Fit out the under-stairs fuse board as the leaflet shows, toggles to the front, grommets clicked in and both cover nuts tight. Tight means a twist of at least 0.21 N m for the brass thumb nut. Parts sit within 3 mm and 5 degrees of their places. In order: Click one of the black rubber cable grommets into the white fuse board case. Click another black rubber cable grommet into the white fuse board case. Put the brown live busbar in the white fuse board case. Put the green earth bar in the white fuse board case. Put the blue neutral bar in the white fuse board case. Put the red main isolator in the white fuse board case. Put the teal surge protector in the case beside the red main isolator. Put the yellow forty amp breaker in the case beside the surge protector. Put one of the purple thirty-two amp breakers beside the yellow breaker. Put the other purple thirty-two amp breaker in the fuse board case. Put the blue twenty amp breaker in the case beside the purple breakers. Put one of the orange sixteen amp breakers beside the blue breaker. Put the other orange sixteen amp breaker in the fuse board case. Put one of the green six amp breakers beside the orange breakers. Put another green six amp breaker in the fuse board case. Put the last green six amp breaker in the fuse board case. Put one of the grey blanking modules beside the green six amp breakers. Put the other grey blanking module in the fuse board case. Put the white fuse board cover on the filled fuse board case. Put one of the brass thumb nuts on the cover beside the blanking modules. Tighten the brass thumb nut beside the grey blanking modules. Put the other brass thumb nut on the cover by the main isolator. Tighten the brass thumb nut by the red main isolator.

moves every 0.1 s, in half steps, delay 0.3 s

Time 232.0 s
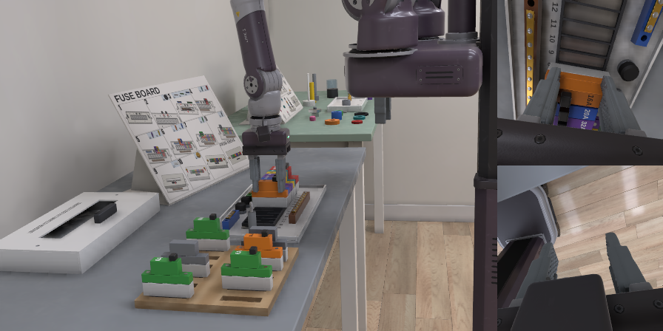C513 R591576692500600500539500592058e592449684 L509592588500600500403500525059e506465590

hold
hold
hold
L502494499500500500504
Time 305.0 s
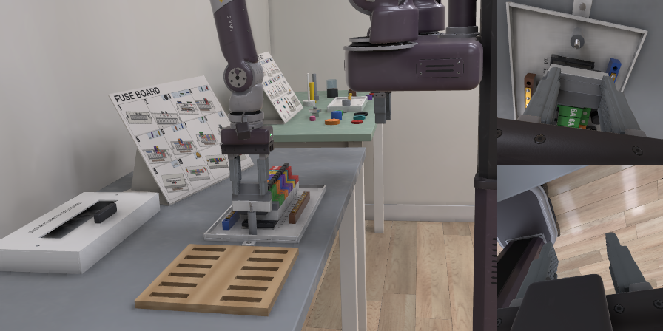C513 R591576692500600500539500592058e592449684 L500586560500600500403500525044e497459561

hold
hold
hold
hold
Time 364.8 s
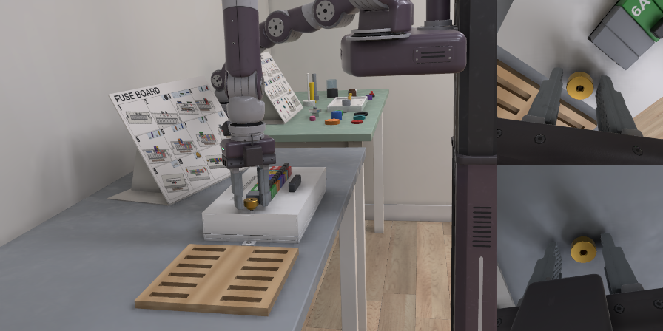C513 R481604749500600500530500596048e528507716 L499589551499600500595500530039e509463554

L503498500500438500500
L503498500500438500500
L503500500500438500500
L503500500500436500500
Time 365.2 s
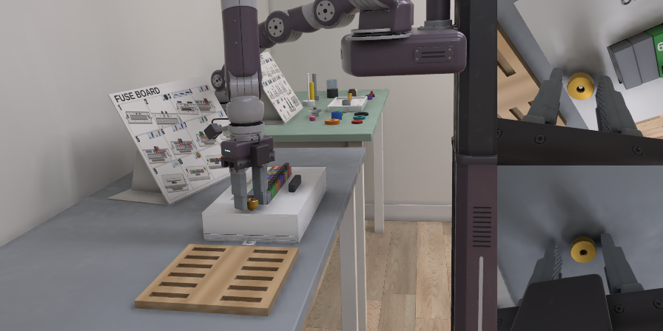C513 R481604749500600500530500596048e528507716 L499589551500600500572500570039e508463554

L503498500500438500500
L503498500500438500500
L503498500500438500500
L503500500500436500500
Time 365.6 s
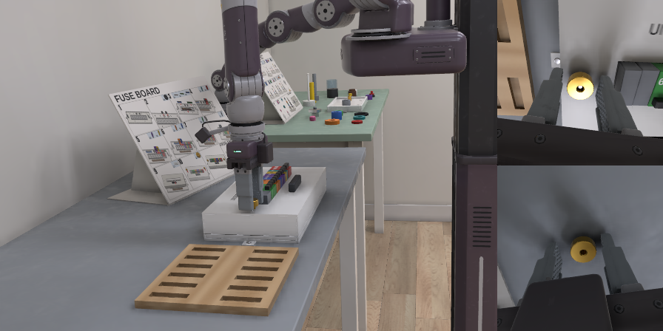C513 R481604749500600500530500596048e528507716 L499589551500600500533500595039e508463554

L503498500500438500500
L503498500500438500500
L502498499500438500500
L502500499500438500500
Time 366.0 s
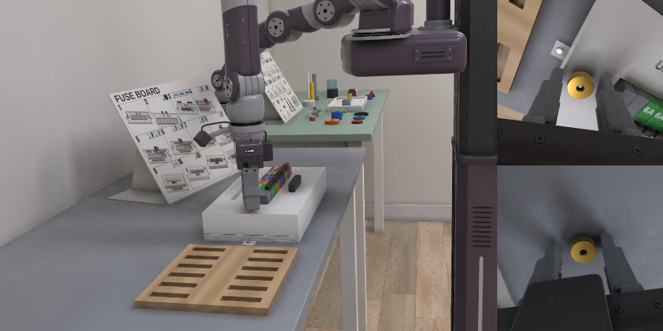C513 R481604749500600500530500596048e528507716 L499589551500600500486500599039e508463554

L500500500500438500500
L500498500500438500500
L503498500500438500500
L503498500500438500500
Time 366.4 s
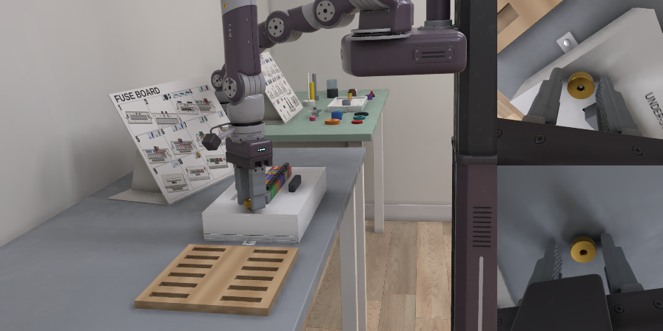C513 R481604749500600500530500596048e528507716 L499589551500600500444500583039e508463554

L503498500500446500500
L503498500500472500500
L503500500500492500500
L503500500
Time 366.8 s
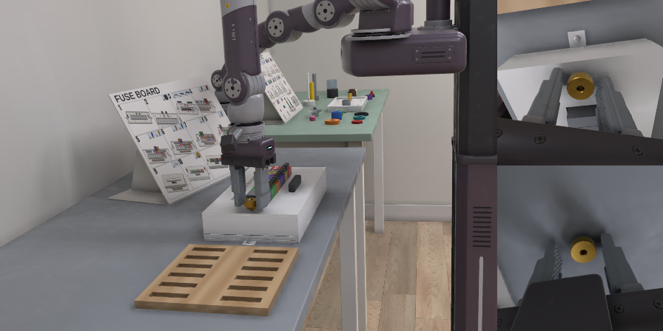C513 R481604749500600500530500596048e528507716 L499589551500600500412500548039e507462554

hold
hold
hold
hold
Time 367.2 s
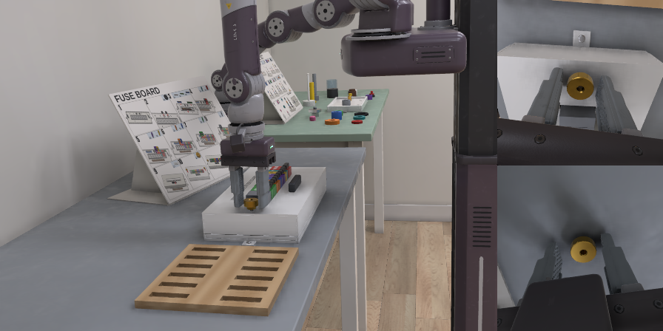C513 R481604749500600500530500596048e528507716 L499589551500600500407500537039e507463554

L503498500500500500494
hold
L503498500500500500494
L503498500500500500494
L503498500500500500494
L503500500500500500494
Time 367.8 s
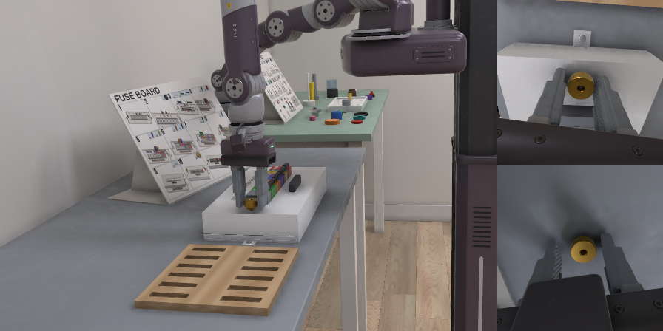C513 R481604749500600500530500596048e528507716 L499589551500600500407500537033e507462554

L503500500
hold
L503500500500500500494
hold
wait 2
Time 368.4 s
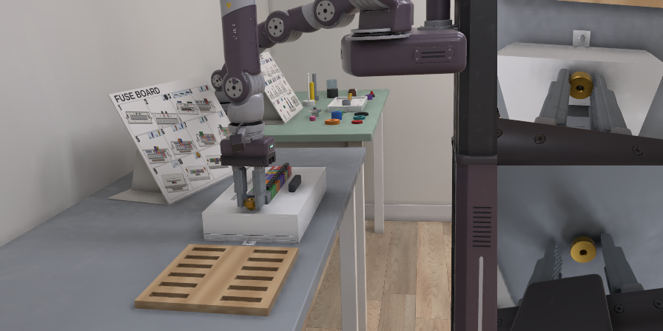C513 R481604749500600500530500596048e528507716 L499589551500600500407500537025e507462554

L503498500
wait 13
L503498500500512500500
L503498500500544500500
L503498500500570500500
L503498500498580501500
L503498500498580501500
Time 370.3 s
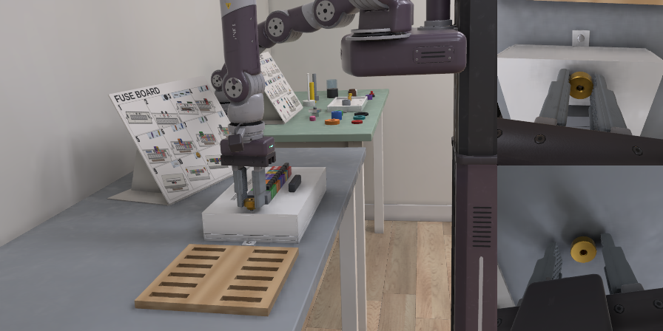C513 R481604749500600500530500596048e528507716 L499589551500600500410500543025e507462554

L503498500500580500500
L503498500500580500500
L503498500500582500500
L503498500500582500500
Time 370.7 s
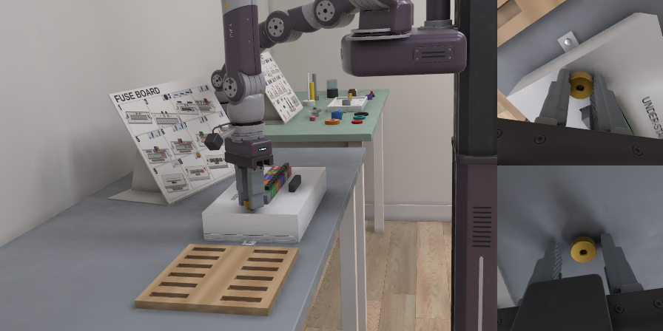C513 R481604749500600500530500596048e528507716 L499589551500600500448500586025e508463555

L503498500500582500500
L503498500500582500500
L503498500500580500500
L503498500500580500500
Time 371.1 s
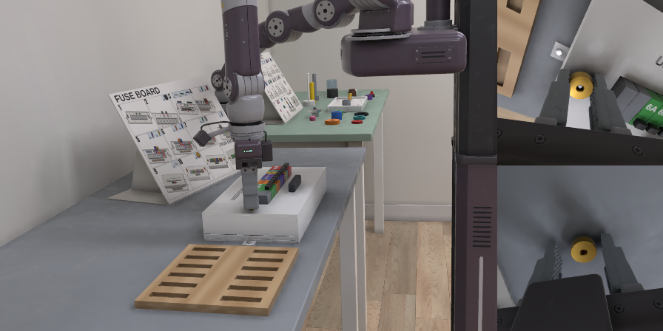C513 R481604749500600500530500596048e528507716 L499589551500600500514500599025e508463554

L503498500500580500500
L503498500500580500500
L503498500500580500500
L503498500500582500500
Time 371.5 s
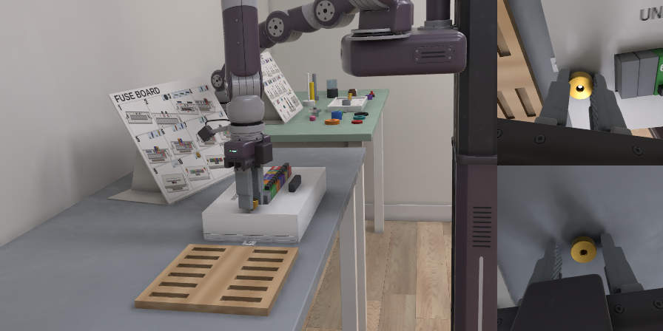C513 R481604749500600500530500596048e528507716 L499589551500600500561500579025e508463554

L503498500500580500500
L503498500500580500500
L503498500500580500500
L503498500500580500500
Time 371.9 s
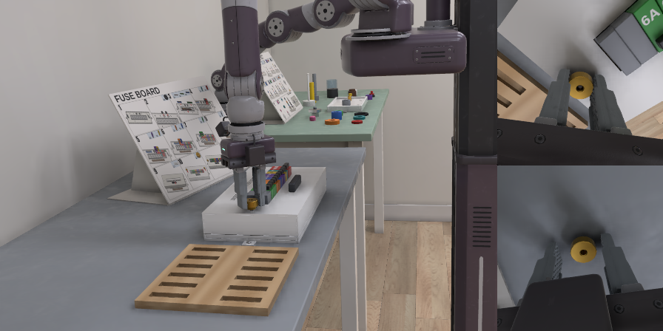C513 R481604749500600500530500596048e528507716 L499589551500600500595500531025e508463554

L503498500500568500500
L503498500500538500500
hold
hold
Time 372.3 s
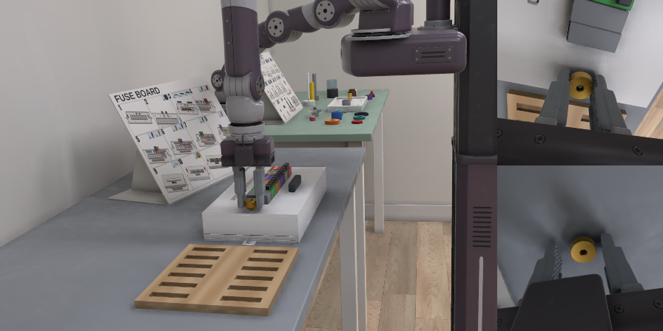C513 R481604749500600500530500596048e528507716 L499589551500600500595500468025e508463554

L503498500500500500514
hold
hold
hold
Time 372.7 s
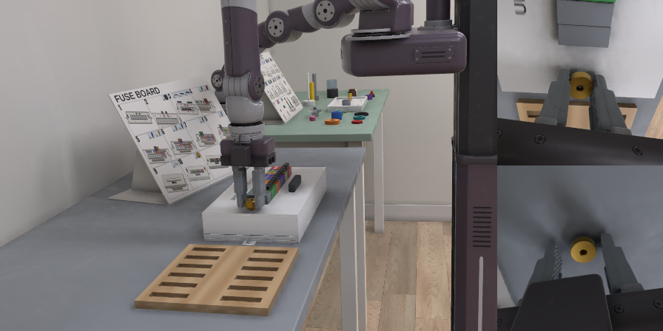C513 R481604749500600500530500596048e528507716 L499589551500600500593500463038e508463554

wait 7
L503500500500490500500
L503500500500466500500
L502498499500446500500
L500498500500438500500
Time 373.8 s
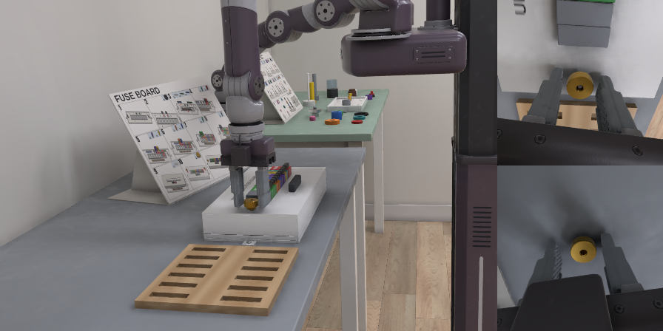C513 R481604749500600500530500596048e528507716 L499589551500600500593500464039e508463554

L501498502500436500500
L504500502500438500500
L503498500501436502500
L503498500501438502500
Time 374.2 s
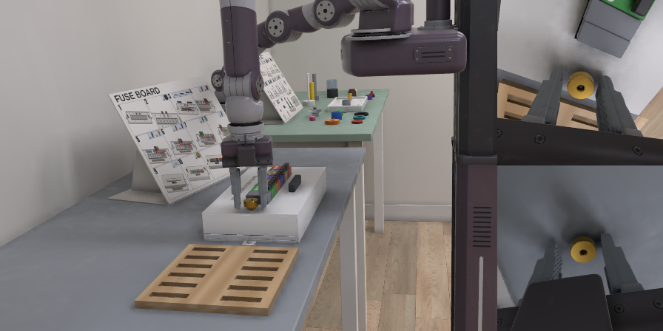C513 R481604749500600500530500596048e528507716 L499589551500600500600500507039e507463554

L502498499500438500500
L503500500500438500500
L503500500500438500500
L500498500500438500500
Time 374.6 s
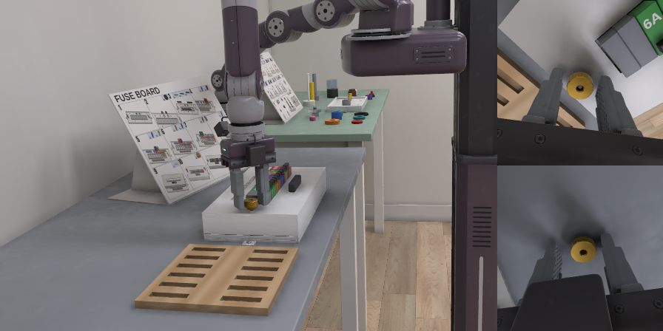C513 R481604749500600500530500596048e528507716 L499589551500600501586500551039e508463554

L503498500500438500500
L503498500500438500500
L502498499500438500500
L503498500500438500500
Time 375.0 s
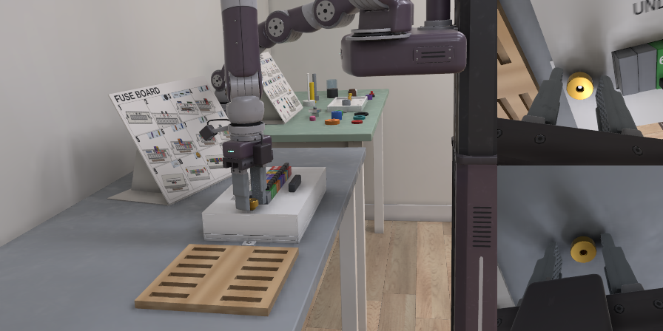C513 R481604749500600500530500596048e528507716 L499589551500600501554499584039e508463554

L503498500500438500500
L502498499500438500500
L503500500500436500500
L503500500500438500500
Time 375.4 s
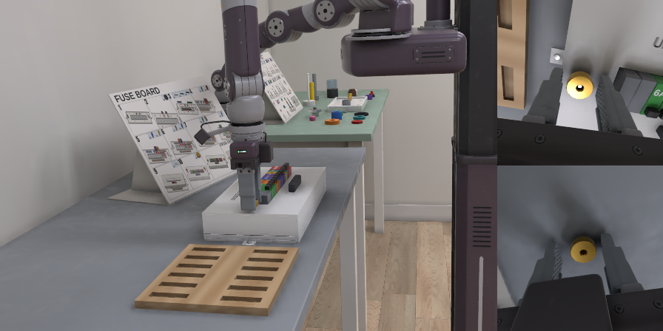C513 R481604749500600500530500596048e528507716 L499589551500600501516499599039e508463554

L501498502500438500500
L503498500500438500500
L502500499500436500500
L502500499500438500500
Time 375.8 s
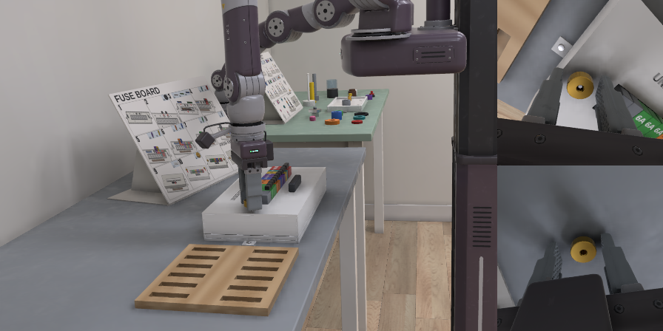C513 R481604749500600500530500596048e528507716 L499589551500600501470499595039e508463554

L503498500500438500500
L503498500500438500500
L502498499500438500500
L502498499500448500500
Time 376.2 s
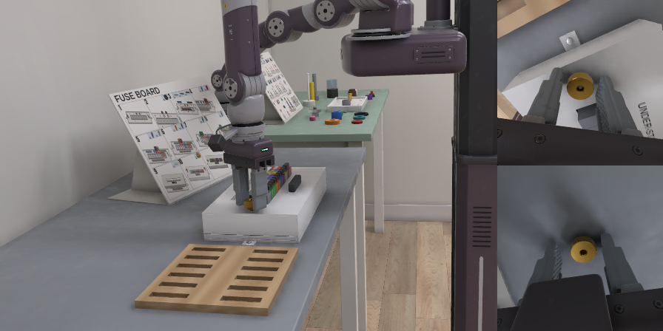C513 R481604749500600500530500596048e528507716 L499589551500600500430499572039e508463554

L503498500500470500500
hold
L501500502
hold
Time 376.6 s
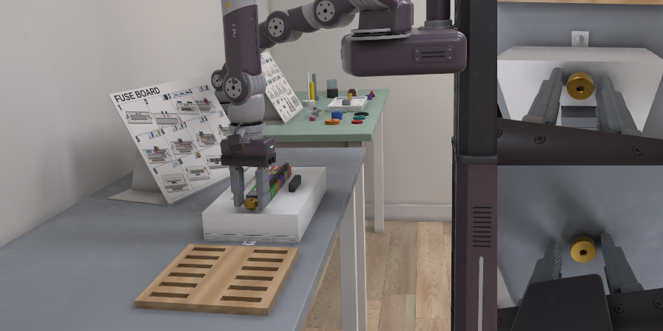C513 R481604749500600500530500596048e528507716 L499589551499600500407499538039e508463554

hold
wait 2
L503498500500500500494
hold
L503498500500500500494
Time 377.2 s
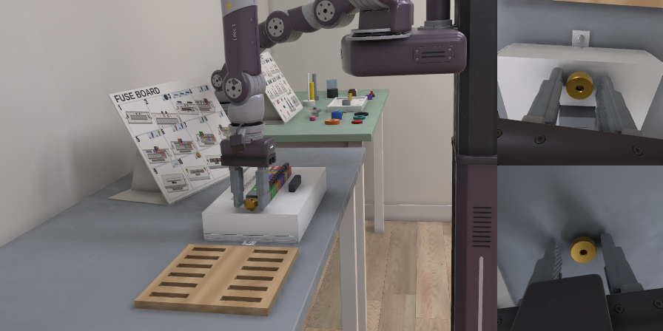C513 R481604749500600500530500596048e528507716 L499589551499600500407499537039e508463554

hold
L502498499500500500494
hold
hold
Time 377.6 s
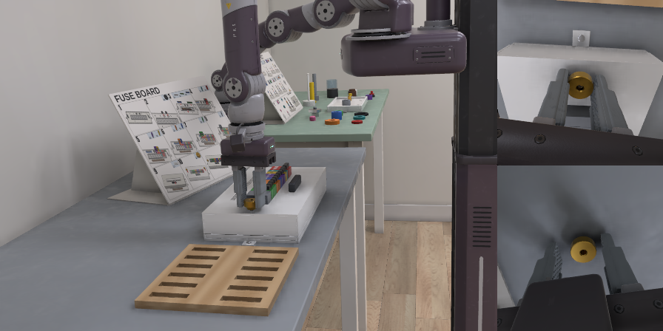C513 R481604749500600500530500596048e528507716 L499589551500600500407500537027e508463554

hold
L502500499500500500494
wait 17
L503498500498512501500
L503498500498544501500
L503498500500570500500
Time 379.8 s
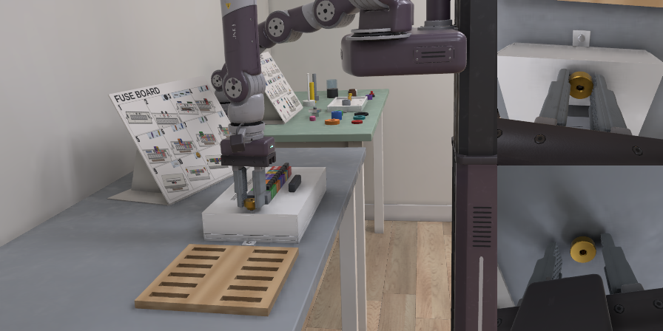C513 R481604749500600500530500596048e528507716 L499589551500600500407500537025e507463554

L503498500500580500500
L503498500500582500500
L503498500500582500500
L503498500500580500500
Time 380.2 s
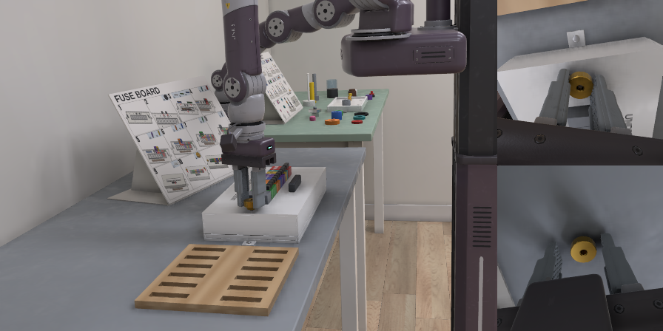C513 R481604749500600500530500596048e528507716 L499589551500600500425500567025e508463554

L502498499500580500500
L502498499500582500500
L502498499500580500500
L503498500500580500500
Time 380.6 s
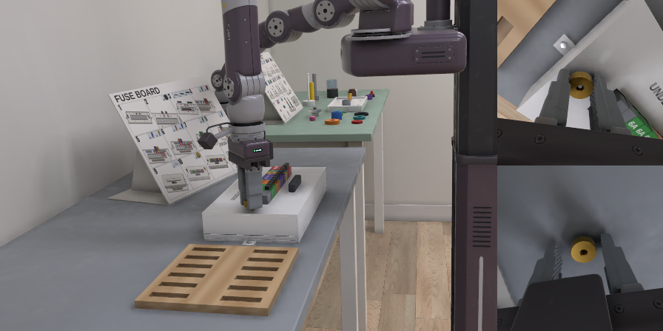C513 R481604749500600500530500596048e528507716 L499589551500600500469500595025e508463554

L503498500500580500500
L503498500500580500500
L503498500500580500500
L503498500500580500500
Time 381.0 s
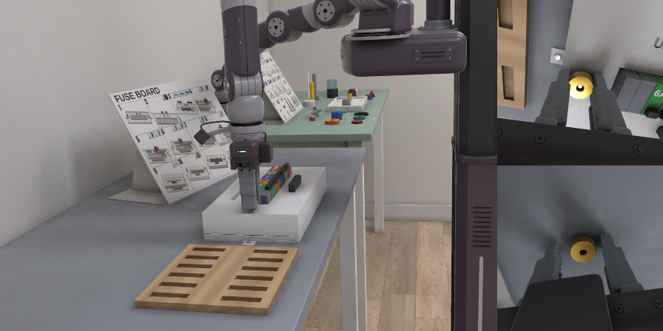C513 R481604749500600500530500596048e528507716 L499589551500600500528500596025e508463554

L503498500501582502500
L503498500501580502500
L503498500500580500500
L503498500498582501500
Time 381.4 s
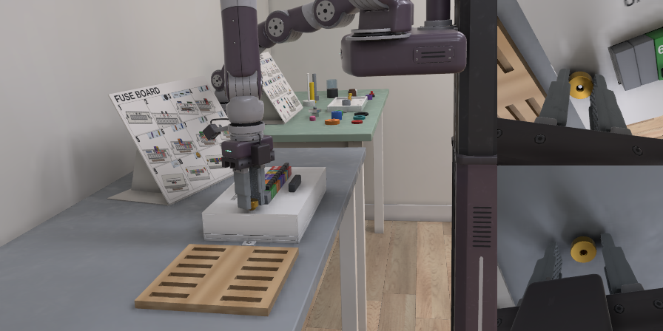C513 R481604749500600500530500596048e528507716 L499589551500600500577500563025e508463554

L503498500498580501500
L503498500500580500500
L503498500500568500500
L503498500500538500500
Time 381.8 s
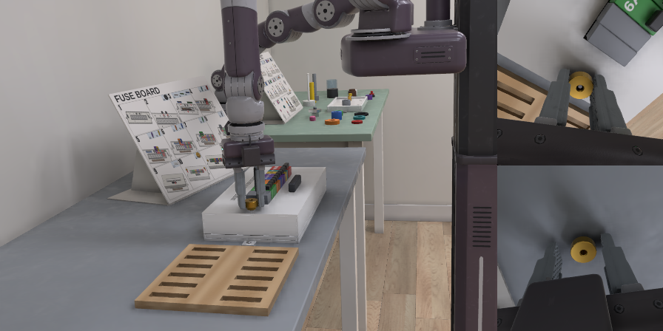C513 R481604749500600500530500596048e528507716 L499589551500600500600500501025e508463554

hold
hold
L503498500500500500515
hold
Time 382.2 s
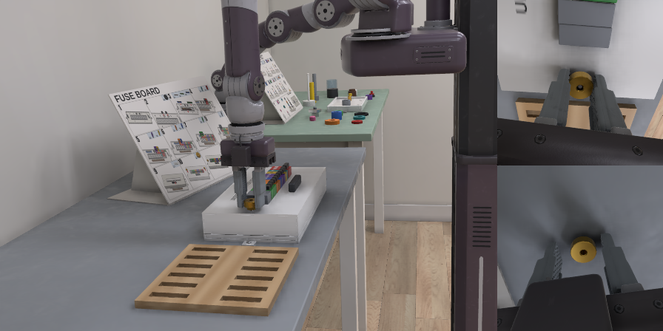C513 R481604749500600500530500596048e528507716 L499589551500600500593500463025e508463554

hold
L503500500
hold
hold
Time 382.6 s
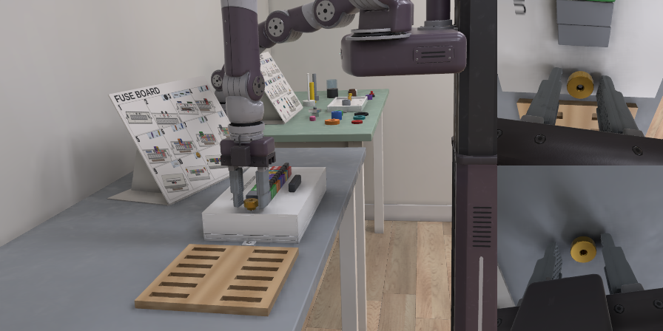C513 R481604749500600500530500596048e528507716 L499589551500600500593500463040e508463554

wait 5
L503498500500490500500
L503498500500466500500
L503500500500446500500
L503500500500438500500
L500498500500436500500
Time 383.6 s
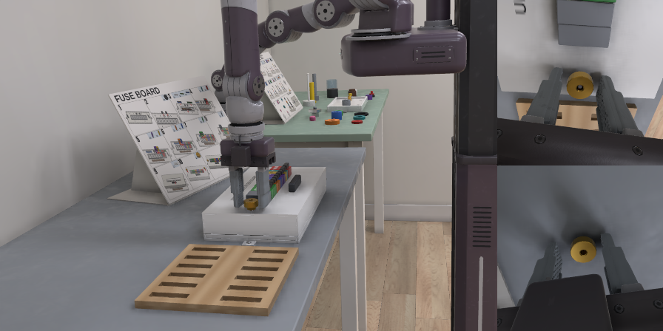C513 R481604749500600500530500596048e528507716 L499589551500600500595500468040e508463554

L500498500500438500500
L502498499501438502500
L503498500501438502500
L503498500498438501500
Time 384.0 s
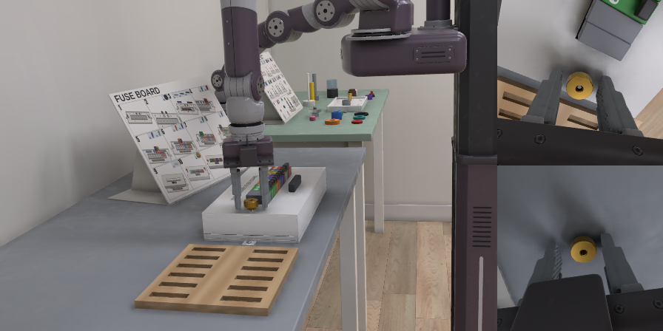C513 R481604749500600500530500596048e528507716 L499589551500600500600500507040e507463554

L503498500500436500500
L502498499500436500500
L502500499500438500500
L501500502500438500500
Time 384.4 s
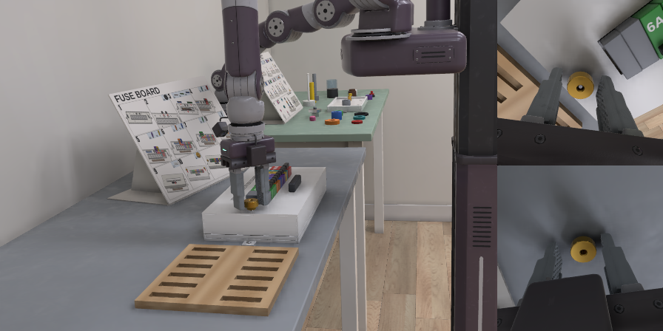C513 R481604749500600500530500596048e528507716 L499589551500600500583500556040e508463554

L501498502500438500500
L503498500500438500500
L503498500500438500500
L503498500500438500500
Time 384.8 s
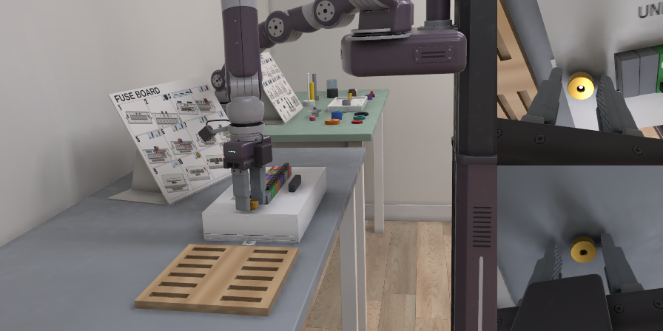C513 R481604749500600500530500596048e528507716 L499589551500600500549500587040e508463554

L503498500500436500500
L503500500500436500500
L502500499500438500500
L502500499500438500500
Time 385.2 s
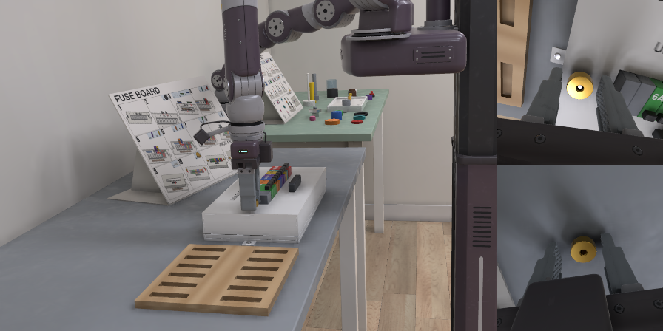C513 R481604749500600500530500596048e528507716 L499589551500600500511500599040e508463554

L503498500500438500500
L501498502500438500500
L501498502500438500500
L503498500500438500500
